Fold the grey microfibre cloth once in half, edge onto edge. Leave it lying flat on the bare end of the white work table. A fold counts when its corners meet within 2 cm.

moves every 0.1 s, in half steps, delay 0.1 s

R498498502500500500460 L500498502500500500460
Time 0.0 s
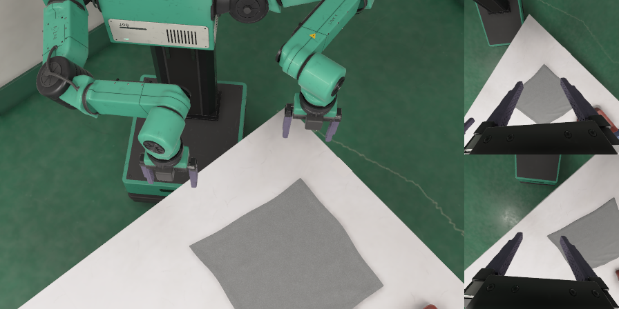C566 R472791365500600500600500491080e418760408 L544784389500600500600500491080e570732459

R506508491498494500460e504490501 L500514498500508500460
R515522475494484499460e510482500 L502538490500522500460
R525542458490472498460e514482501 L506564483500536500486
R532560445487464495486e524496501 L508584479500548500500
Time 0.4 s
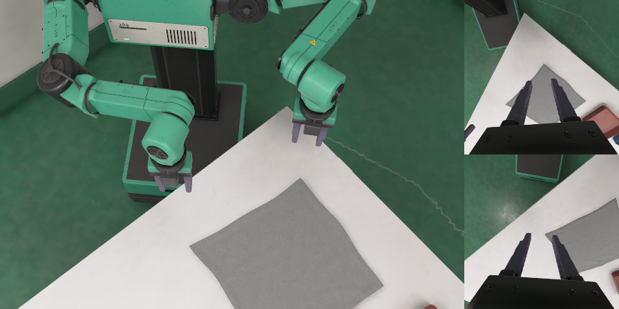C566 R475795361500600498600500499035e419758408 L544790388499600500598501481039e570734458

R533572441483458494500 L508596481498554500500
R531580447483456494500 L505600485498556500500
R525586458483458494500 L502600490498556500500
R519592465483458494500 L502602492498556498500
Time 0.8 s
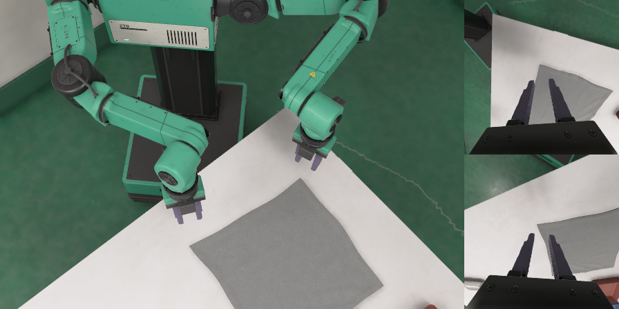C566 R482811349505599489596498529030e425760409 L546810383499600501583501445030e573743453

R513590476483460494500 L501594494498552498500
R507580485485466495500 L500582498498546500500
R504564493491476496500 L498562500498532500500
R500546498 L498546502
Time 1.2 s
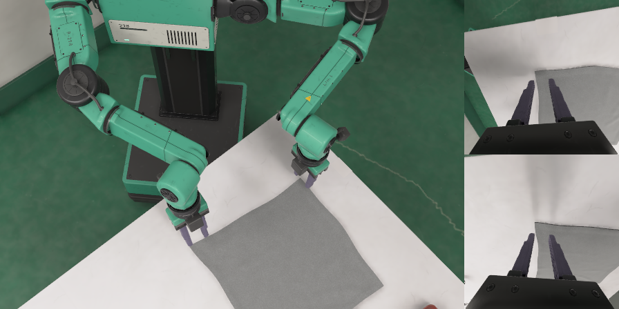C566 R484829344512597481585500553030e425770410 L547830382500600501559501419030e574754450

R500528502 L500528502498504500500
R499510504498500500500
hold
hold
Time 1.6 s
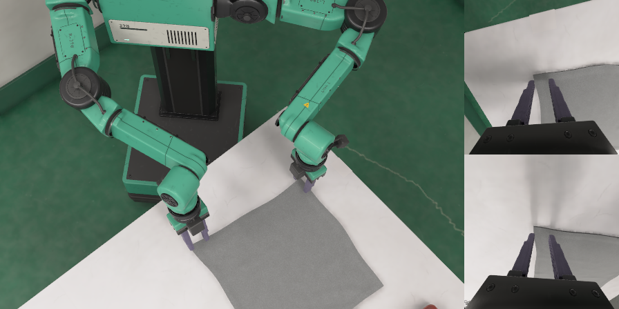C566 R485834344513597480583500556030e425773410 L547835382500600500556501417030e574760450

hold
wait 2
R497496504 L499496506
hold
hold
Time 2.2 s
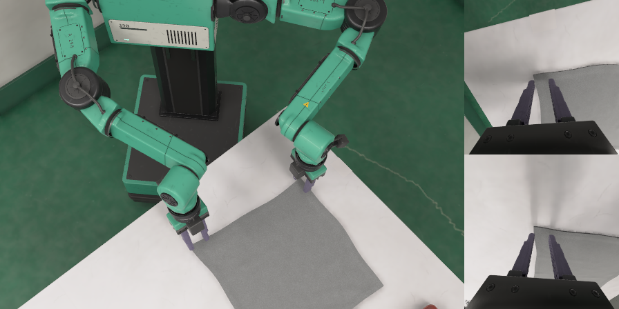C566 R485834344513597480583500556030e425773410 L547835382500600500556500417030e574759450

R497498504
hold
L500498502
R500504502498500500500 L500502502
R500508500496498497500 L502506500
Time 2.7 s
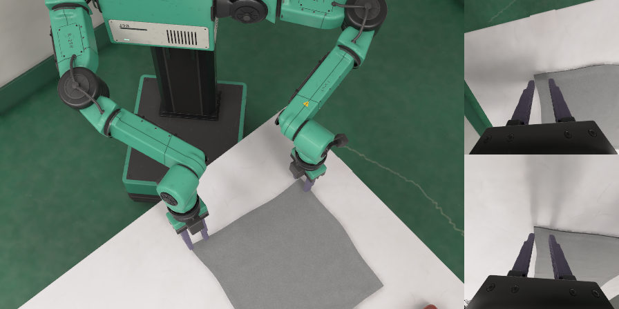C566 R484834344513597480583500556030e424773410 L547835382500600500556500417030e574758450

R500510500 L502510500
R500508500496500497500 L502510500
R502508500e502498500 L502510502
R500510502 L502508502498500500500
